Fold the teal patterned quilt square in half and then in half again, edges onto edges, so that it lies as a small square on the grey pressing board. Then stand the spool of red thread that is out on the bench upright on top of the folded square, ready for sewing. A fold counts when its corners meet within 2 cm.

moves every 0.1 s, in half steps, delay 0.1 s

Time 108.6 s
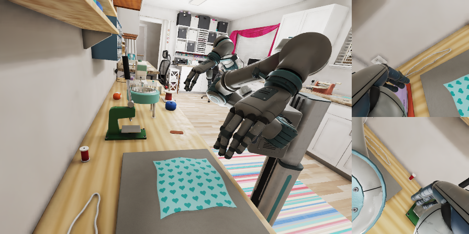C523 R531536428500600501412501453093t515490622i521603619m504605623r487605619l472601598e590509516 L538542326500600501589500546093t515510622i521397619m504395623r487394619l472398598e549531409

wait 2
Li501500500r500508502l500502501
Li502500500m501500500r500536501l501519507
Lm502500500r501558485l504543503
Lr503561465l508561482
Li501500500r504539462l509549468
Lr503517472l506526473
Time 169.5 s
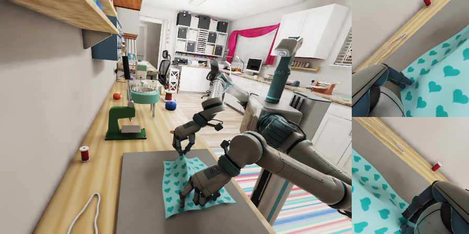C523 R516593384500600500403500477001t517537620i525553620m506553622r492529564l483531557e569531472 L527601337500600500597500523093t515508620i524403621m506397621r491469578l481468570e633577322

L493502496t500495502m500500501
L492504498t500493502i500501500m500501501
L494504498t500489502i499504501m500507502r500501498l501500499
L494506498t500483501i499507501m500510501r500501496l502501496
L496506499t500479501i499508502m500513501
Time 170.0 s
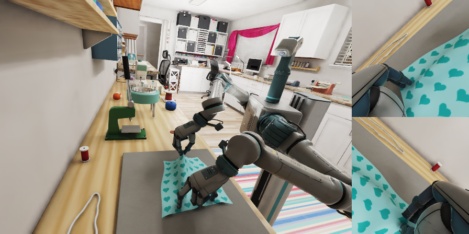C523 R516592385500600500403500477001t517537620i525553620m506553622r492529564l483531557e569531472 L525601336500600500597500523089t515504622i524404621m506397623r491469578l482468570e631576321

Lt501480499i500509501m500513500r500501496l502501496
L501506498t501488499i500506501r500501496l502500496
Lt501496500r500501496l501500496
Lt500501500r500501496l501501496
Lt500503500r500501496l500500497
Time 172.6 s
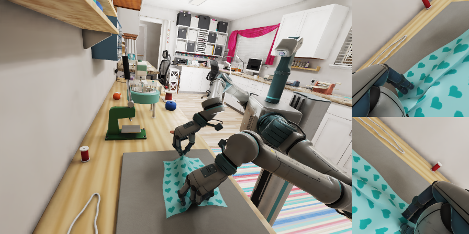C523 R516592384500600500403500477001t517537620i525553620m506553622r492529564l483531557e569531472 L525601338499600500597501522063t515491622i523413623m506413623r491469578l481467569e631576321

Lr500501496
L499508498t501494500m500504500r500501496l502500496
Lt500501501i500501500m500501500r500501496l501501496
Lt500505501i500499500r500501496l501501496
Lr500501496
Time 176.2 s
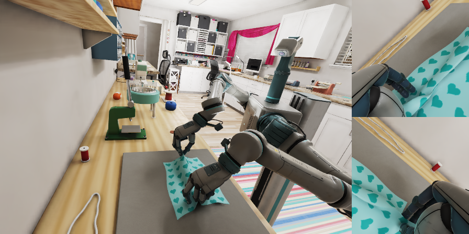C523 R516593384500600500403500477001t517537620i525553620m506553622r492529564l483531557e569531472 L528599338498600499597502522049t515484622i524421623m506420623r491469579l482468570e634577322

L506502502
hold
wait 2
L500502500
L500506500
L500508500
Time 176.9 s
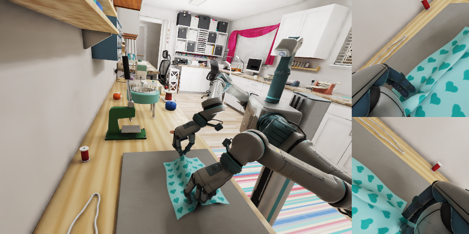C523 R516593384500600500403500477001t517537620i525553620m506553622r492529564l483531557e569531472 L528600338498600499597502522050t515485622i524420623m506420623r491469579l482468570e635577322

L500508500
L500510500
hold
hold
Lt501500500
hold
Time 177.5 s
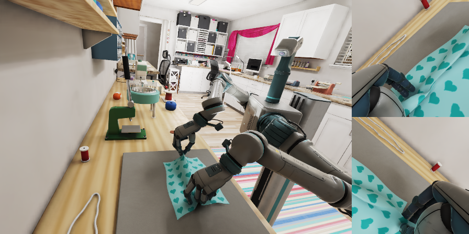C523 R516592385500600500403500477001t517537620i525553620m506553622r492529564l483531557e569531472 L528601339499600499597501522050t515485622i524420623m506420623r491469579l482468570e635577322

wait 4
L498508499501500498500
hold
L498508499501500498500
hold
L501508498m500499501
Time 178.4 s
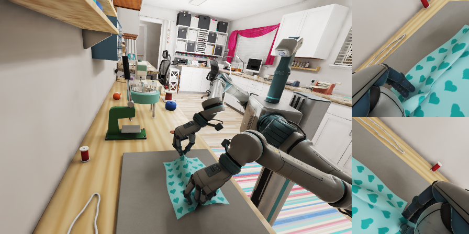C523 R516592385500600500403500477001t517537620i525553620m506553622r492529564l483531557e569531472 L528601339500600500597500522050t515485622i524420623m506420622r491469579l482468570e634577322

Lt502500501
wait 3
Lm500499500
hold
Lt501496500i500506500m500505500
Lt500496500
hold
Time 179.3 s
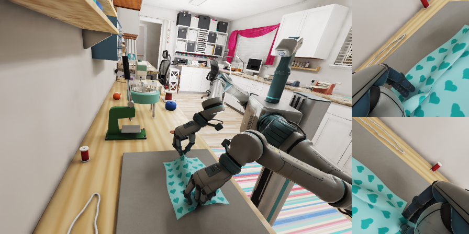C523 R516592385500600500403500477001t517537620i525553620m506553622r492529564l483531557e569531472 L528601339500600500597500522048t515485622i524423623m506422623r491469579l482468570e634577322

Li500505500m500505500
Li500505500m500505500
Lt500496500m500505500
Lt500501500i500505500m500505500
Li500505500m500505500
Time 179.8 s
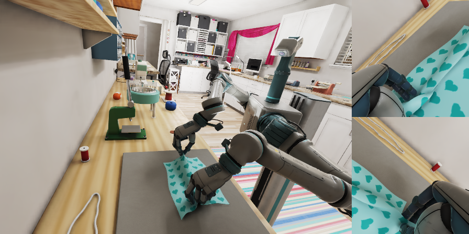C523 R516592385500600500403500477001t517537620i525553620m506553622r492529564l483531557e569531472 L528601339500600500597500522040t515483622i524429623m506428623r491469579l482468570e634577322

Li500505500m500505500
Li500505500m500504500
Li500505500m500504501
Li500505499m500504500
Li500505499m500504500
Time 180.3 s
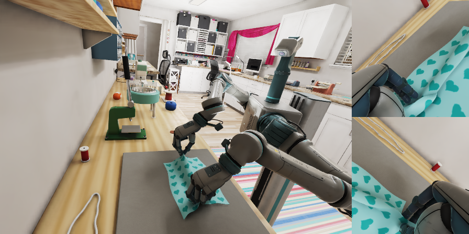C523 R516592385500600500403500477001t517537620i525553620m506553622r492529564l483531557e569531472 L528601339500600500597500522033t515484622i524437623m506435623r491469579l482468570e634577322

Lm500505500
Li500501500
Lm500504500
L500510500i500501500m500504500
Li500504499m500504500
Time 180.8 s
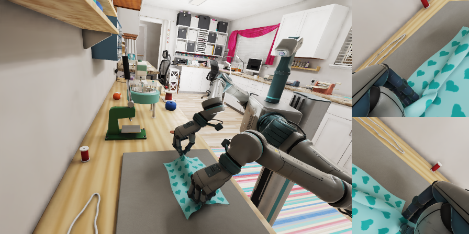C523 R516592385500600500403500477001t517537620i525553620m506553622r492529564l483531557e569531472 L528601339500600500597500522028t515484622i524440622m506442622r491469579l482468570e634577322

Li500505499m500504501
L501508498t501501500i500505499m500504501
Li500504499m500504501
Li500505498m500504500
Li500505498m500504500
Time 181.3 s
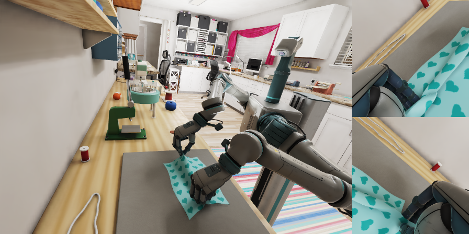C523 R516592385500600500403500477001t517537620i525553620m506553622r492529564l483531557e569531472 L528601339500600500597500522021t515484622i524447621m506449623r491469579l482468570e634577322

L500510500t501492499i499502499m500501499r500500498
Lt501485498i498504499m500503498r500501496l501501497
Lt502477495i497506498m499506496l502501496
L499508498i498507497m499507496r500501496
Lt502484496i498507497m499508497r500501496l502500496
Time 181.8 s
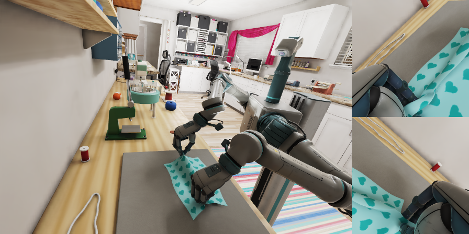C523 R516592384500600500403500477001t517537620i525553620m506553622r492529564l483531557e569531472 L528601339500600500597500522004t515473620i522453618m506454620r491470576l483469567e634577322

Lr500501496l501501496
L501508498t501485496r500501496l501501496
Lt501484496r500501496l501501496
Lr500501496l501500497
Lr500501496l500500497
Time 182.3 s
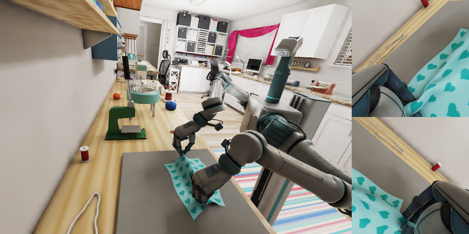C523 R516592385500600500403500477001t517537620i525553620m506553622r492529564l483531557e569531472 L528601339500600500597500522002t515472621i522455618m506455621r491471572l484470562e634577322

Lr500501496
Lt501484495r500500496l500500498
R499496498 L499504498r500500496l500499499
R501480498 L497482497l500499499
R501466498499500502500 L495458494501498502500r500500497
R502454499 L495442494501498504500r500500497
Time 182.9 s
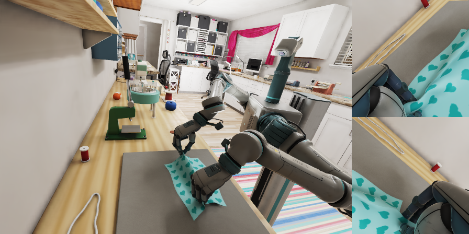C523 R516591384500600501403500477001t517537620i525553620m506553622r492529564l483531557e570531472 L528599338500600500597500522001t515470621i522455618m506455622r492472566l483469557e633576322

R502448499499500502500e503492503 L494436494499500504500
R498448499499500504500e501496504 L483436493499500504500r500499498
R494452500499500504500 L472442496498502506500
R487452500498504508500 L461452497498506512500
R483454501498508512500e505492497 L454462499496510520500r500500498
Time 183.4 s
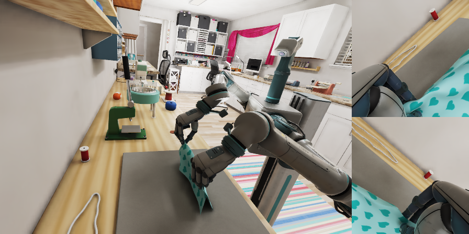C523 R515576384497600499403497478001t517537620i525553620m506553622r492529564l483531557e572527473 L523582337495600499597505522001t515470621i522455618m506454622r492471564l483469556e625573319

R474462503497510518500e498502499 L445472502495514524500
R465474506495512522500e496508501 L440482505497514524500
R457484510497514524500e496510501 L438492506497512522500
R455494511497514524500e494510498 L438498506498512520500
R455502511497514522500e494514498 L437504508498512520500
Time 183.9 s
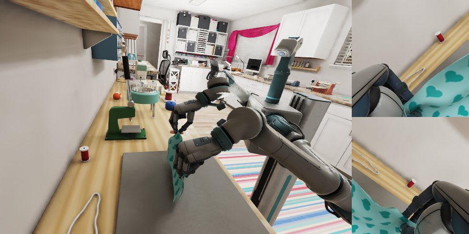C523 R506568385478598498403478488001t517537620i525553620m506553622r492529564l483531557e571528473 L507576338476597498596524510001t515470621i522455618m506454622r492471564l483469556e618573318

R454508513499512523500e489522497 L438510512500510519500
R456514514500512521500e487528496 L437514514500510519500
R459516512500512519500e489530495 L440514513499510518500
R465514510499510516500e489530495 L449512510499508516500
R474510509498508512500e490524499 L462510507500506513500
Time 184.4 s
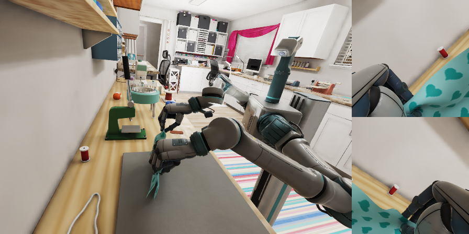C523 R495570389462592500408462499001t517538620i525553620m506553622r492529564l483531557e569534471 L491578340461592500592539501001t516470621i522455618m506454622r492471564l483469556e612572317

Re494514500 L482506505
L495502503
hold
R500500500
hold
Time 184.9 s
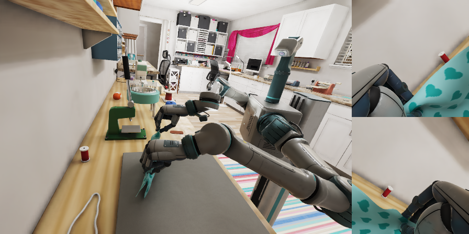C523 R491571390457590501410457502001t517538620i525553620m506553622r492529564l483531557e567537471 L486579341456590501590544499001t516470621i522455618m506454622r492471564l483469556e610571317

hold
hold
hold
hold
hold
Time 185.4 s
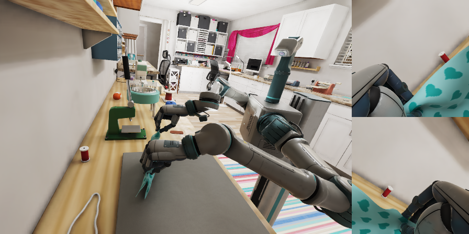C523 R491571390457590501410457502001t517538620i525553620m506553622r492529564l483531557e567537471 L486579341456590501590544499001t516470621i522455618m506454622r492471564l483469556e610571317

hold
hold
hold
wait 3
R513518500501500502500 L506512500499500502500
R523536501501500504500 L515524500499500504500
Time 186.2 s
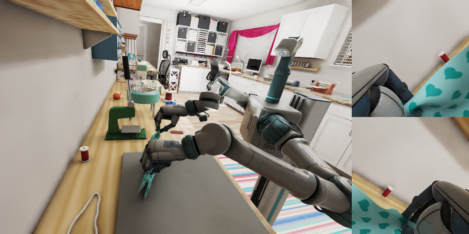C523 R491572390457590501410457502001t517538620i525553620m506553622r492529564l483531557e567537471 L486579341456590501590544499001t516470621i522455618m506454622r492471564l483469556e611571317

R527544500500500506500 L518530501499502504500
R529544501501500504500 L518532501501502504500
R532544499501500504500 L521532500501500504500
R534544500 L523530499501500504500
R534542498 L525528501501500504500
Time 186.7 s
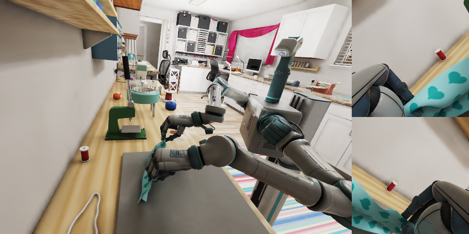C523 R499584390452588501412452502001t517538620i525553620m506553622r492529564l483531557e566538473 L491587342453588501588547498001t516470621i522455618m506454622r492471564l483469556e619575318

R534540498 L527528502501500504500
R536540498 L527528500501500504500
R538538499 L528524498501500504500
R534534500 L525520499501500504500
R529528501 L521516500499500504500
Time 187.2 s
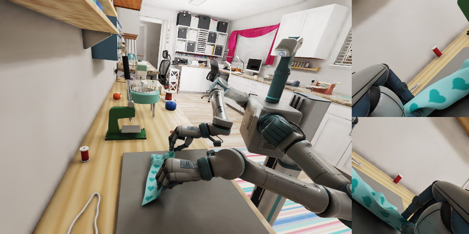C523 R509594390452588501412452501001t517538620i525553620m506553622r492529564l483531557e566538472 L499594341449586501586551499001t516470621i522455618m506454622r492471564l483469556e629580321

R517516499 L512508502
R504506499e498506501
Re498506501 L500500500
hold
hold
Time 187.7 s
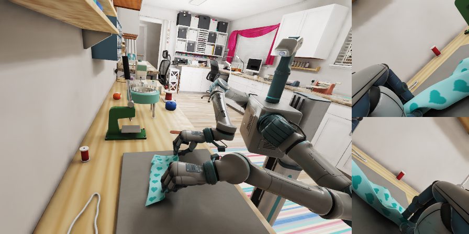C523 R512597390452588501412452502001t517538620i525553620m506553622r492529564l483531557e566539472 L501596342448585501585552498001t516470621i522455618m506454622r492471564l483469556e631581322

Ri497491497r499500499
Rt500507497i498497499m500498498r499500502l500500502
Rt499495500i500509501m500509500r499501506l500500505
Rt499487502i501515502m500518501r499502512l500500510
Rt499485502i500519502m500517501l500502511
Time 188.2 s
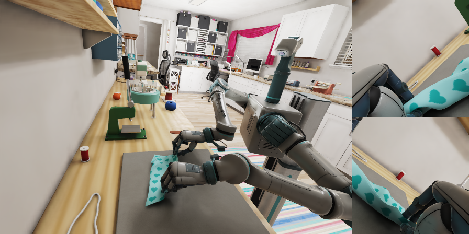C523 R512597390452588501412452502012t516534620i524560622m506561622r492530570l482530562e566539472 L501596342448585501585552498001t516470621i522455618m506454622r492471564l483469556e631581322

Rt499489502i499512501r500501507
Ri499505500r500501503l500502505
Rt500499500
hold
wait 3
R506498521
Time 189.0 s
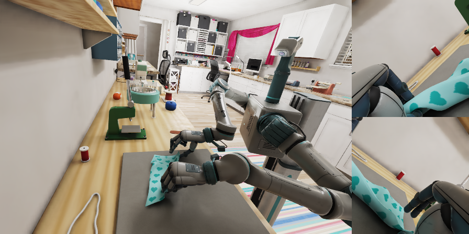C523 R512597390452588501412452502033t515523622i524572623m507572623r491532578l482532570e566539472 L501596342448585501585552498001t516470621i522455618m506454622r492471564l483469556e631581322

R514496544499500502500
R516492563
R515488567500498500500
R504480556500492492500
R493470538503486484500e496500576
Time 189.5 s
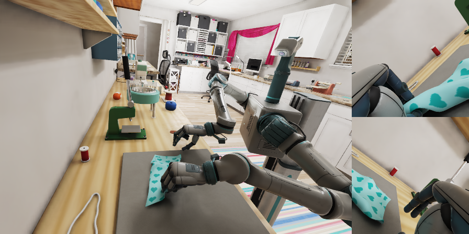C523 R515594404453588499412453499033t515523622i524572623m507572623r491532578l482532570e566533487 L501596342448585501585552498001t516470621i522455618m506454622r492471564l483469556e631581322

R482466519502482480500
R475468505503478476500
R470474489503476476500
R465480477505474478500
R462492467506474479500
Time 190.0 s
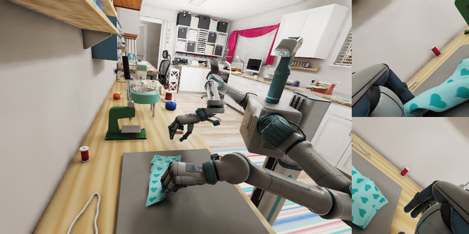C523 R510588405471596495406471482033t515523622i524572623m507572623r491532578l482532570e565536497 L501596342448585501585552498001t516470621i522455618m506454622r492471564l483469556e631581322

R462504461506474479500
R463510457506474481500
R466510460506476481500
R473508467505480485500
R478506475502484488500
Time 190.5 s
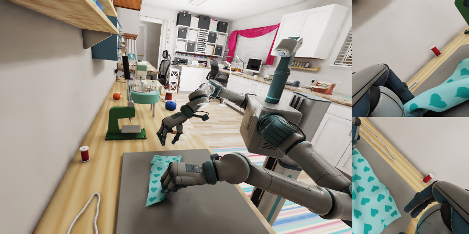C523 R500589394492600498410492457033t515523622i524572623m507572623r491532578l482532570e562545486 L501596342448585501585552498001t516470621i522455618m506454622r492471564l483469556e631581322

R490504486
R497502495
hold
hold
hold
Rt515505501i501509500m500505501r500500501
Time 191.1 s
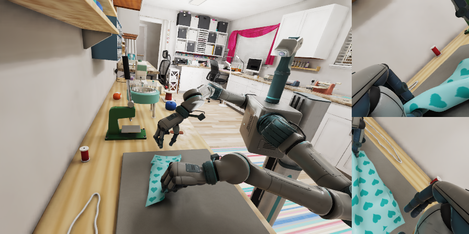C523 R499589392495600497411494454033t515523622i524572623m507572623r491532578l482532570e562546484 L501596342448585501585552498001t516470621i522455618m506454622r492471564l483469556e631581322

Rt539525494i502536494m500525502r498507516l499501505
Rt550545479i503555481m499553493r493546539l491519526
Rt537559463i502555471m498563480r492584530l480556530
Rt504561456m498550475r494594501l477578509
Rt489541469m499523485l486568486
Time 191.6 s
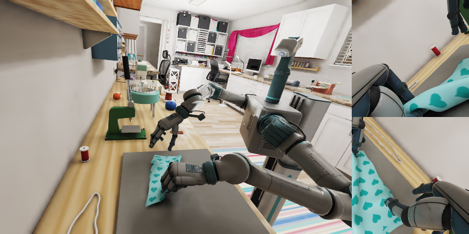C523 R499589392495600497411494454042t571573597i527631603m505631613r484591619l468566602e562546484 L501596342448585501585552498001t516470621i522455618m506454622r492471564l483469556e631581322

Ri499501498m499509491l493534483
Rt495500502i496493507m499498502r500509493l501511491
Rt496486510i491465524m499465519r500486510l501497503
Rt490472513i492435526m500417514r503439518l506468517
Rt478460508i495428516m502403487r506410497l514432508
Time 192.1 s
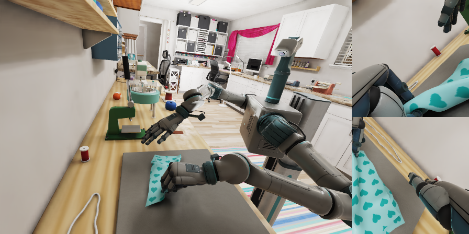C523 R499589392495600497411494454012t556595582i520618612m504626616r483628606l460614587e562546484 L501596342448585501585552498001t516470621i522455618m506454622r492471564l483469556e631581322

Rt469456496i499445502m502428467r507417472l518425485
Rt476468495l512449474
Rm501491486l508480479
Rt493494497m501497494r501495492l505496492
R498502499t498499497i500497499r501497493l503498494
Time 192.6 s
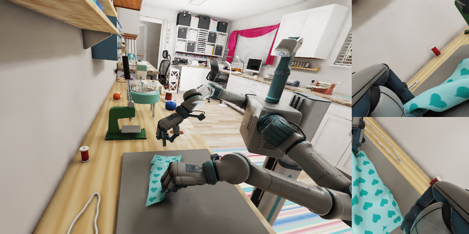C523 R499589392495600497411494454000t523546583i517552620m506537589r491533585l479534577e562546484 L501596342448585501585552498001t516470621i522455618m506454622r492471564l483469556e631581322

R494510492498506508500t499499497i500498499r501498494l502499495
R488518484495510517500t499499499l501499496
R487522479492512520500t499499499r500500498
R487524479490514520500i500498500
R489526480492512520500
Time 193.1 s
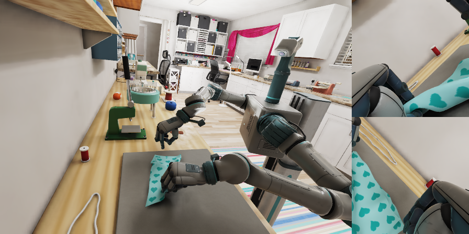C523 R496593388483598494410482461000t522545580i518550619m507536587r492531578l480532571e562548482 L501596342448585501585552498001t516470621i522455618m506454622r492471564l483469556e631581322

R489526482492510519500t499500500
R491528487495508511500i500501500
R497526491
R499516496
hold
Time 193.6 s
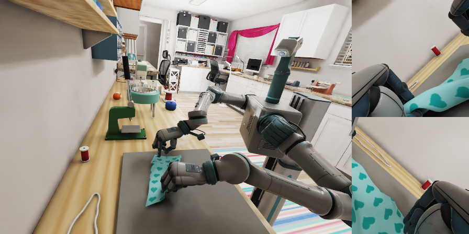C523 R494600385472596491410471469000t522545580i518549619m506536587r492531578l480532571e562551478 L501596342448585501585552498001t516470621i522455618m506454622r492471564l483469556e631581322

hold
R500500500
hold
R500504500
R500508500
R500508500
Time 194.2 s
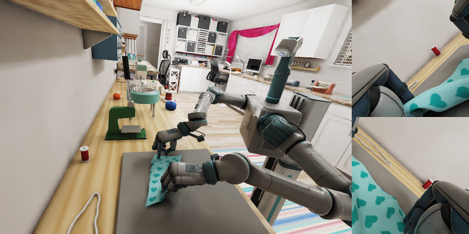C523 R494601385472596491410471469000t522545580i518550619m506536587r492531578l480532571e561551478 L501596342448585501585552498001t516470621i522455618m506454622r492471564l483469556e631581322

R500506500
R500506500
hold
R499504504
R500504508
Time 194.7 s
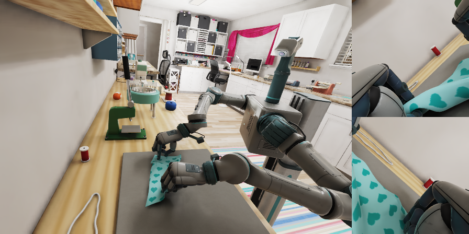C523 R494602385472596491410471469000t522545580i518550619m506536587r492531578l480532571e561552478 L501596342448585501585552498001t516470621i522455618m506454622r492471564l483469556e631581322

R499504510
R500502513
R500504515
R498504514
R498504514
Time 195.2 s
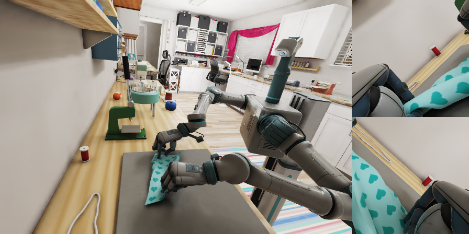C523 R494603388472596490410470469000t522545580i518550619m506536587r492531578l480532571e561552482 L501596342448585501585552498001t516470621i522455618m506454622r492471564l483469556e631581322

R498504514
R500502515
R500502513
hold
hold
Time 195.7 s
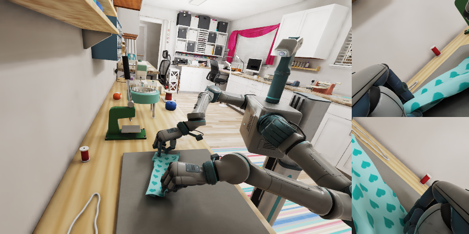C523 R494603391472596491410470469000t522545580i518550619m506536587r492531578l480532571e561551485 L501596342448585501585552498001t516470621i522455618m506454622r492471564l483469556e631581322

hold
hold
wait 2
L504504499501500511500
L507508498500500521500
L506506500501500517500
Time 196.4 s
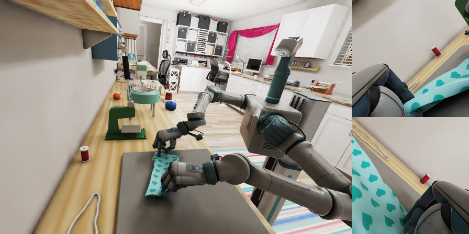C523 R494603391472596491410471469000t522545580i518550619m506536587r492531578l480532571e561551485 L501596342443582501582557499001t516470621i522455618m506454622r492471564l483469556e634584324

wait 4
Ri499499500
hold
hold
Lt501487496i500503499m499505497r500500501l500500502
Lt500491499i502495502m500496500r500500504l501501505
Lt500496501i502486504m501487501r499498510l500499511
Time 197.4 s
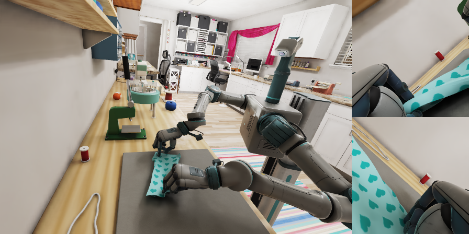C523 R494603391472596491410471469000t522545580i518550619m506536587r492531578l480532571e561551485 L502597342439579501579561499001t516470621i522454618m505454622r492471565l483469557e635585325

Lt499498501i501485504m501485500r499499508l499499512
Li500487503m501487500
Li500494501m500494500r500499503l500499506
Li500498500m500499500r500499503l500499502
Ll501499502
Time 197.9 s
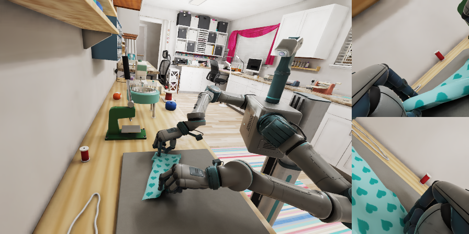C523 R494603391472596491410471469000t522545580i518550619m506536587r492531578l480532571e561551485 L502597342439579501579561499015t515467622i524437623m506437623r491469576l482468569e635585325

Li500501500
hold
Lt501495499i499500500m500501500
Lt501490497i499502499m500504499r500501497l501500497
Lt501488496i499504499m500505498r500501496l502501496
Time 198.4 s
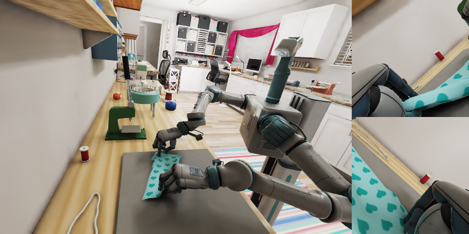C523 R494603391472596491410471469000t522545580i518550619m506536587r492531578l480532571e561551485 L502597342439579501579561499010t515463621i523438623m506439622r491469578l482468570e635585325

Lt501494498i500502499m500503499r500501496
Lt500499500r500501496l502501496
Lt500503502i500498501m500499501r500501496l501501496
Lt500504502m500498501r500501496
Li500499501m500499501r500501496l500500498
